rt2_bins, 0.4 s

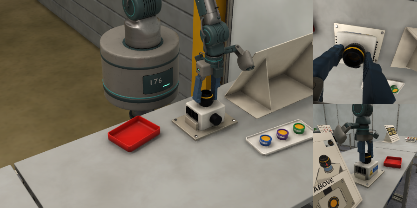R 486 38 112, 1 1 -100, 10 99 1, 55. Base. Camera 1738 -910 1082, -73 42 -54, 50 86 -1

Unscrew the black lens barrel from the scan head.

0 128 128 126 128 128 129 60 128 128 128
